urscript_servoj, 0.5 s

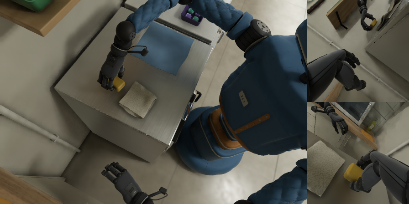R joints 118 52 -111 84 109 -44 -12, 663 -289 915, 4 4 -100, 79 61 5, 45, tips 17 14 124, 26 75 124, 6 75 125, -15 74 121. L joints 71 18 -52 51 118 -38 -86, 759 59 834, 47 -46 -75, -22 77 -60, 52, tips 17 -12 124, 27 -81 124, 6 -81 124, -16 -81 121. Torso joints 238. Camera 694 107 1618, -21 -34 -92, -94 32 9
servoj([2.0598, 0.9130, -1.9406, 1.4595, 1.9065, -0.7720, -0.2136]) # right
rq_move(136) # right
set_thumb([0.017, 0.014, 0.124]) # right
set_index([0.026, 0.075, 0.124]) # right
set_middle([0.006, 0.075, 0.125]) # right
set_ring([-0.015, 0.074, 0.121]) # right
servoj([1.2380, 0.3209, -0.9143, 0.8920, 2.0547, -0.6664, -1.5035]) # left
rq_move(117) # left
set_thumb([0.017, -0.012, 0.124]) # left
set_index([0.027, -0.081, 0.124]) # left
set_middle([0.006, -0.081, 0.124]) # left
set_ring([-0.016, -0.081, 0.121]) # left
set_torso([0.238])

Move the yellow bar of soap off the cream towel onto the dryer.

servoj([1.9088, 0.8734, -1.8591, 1.2428, 1.9962, -0.7765, -0.4380]) # right
rq_move(175) # right
set_thumb([0.018, 0.034, 0.120]) # right
set_index([0.025, 0.064, 0.123]) # right
set_middle([0.006, 0.069, 0.123]) # right
set_ring([-0.015, 0.071, 0.121]) # right
servoj([1.2377, 0.3220, -0.9144, 0.8940, 2.0547, -0.6660, -1.5030]) # left
set_middle([0.006, -0.082, 0.124]) # left
set_ring([-0.016, -0.082, 0.121]) # left
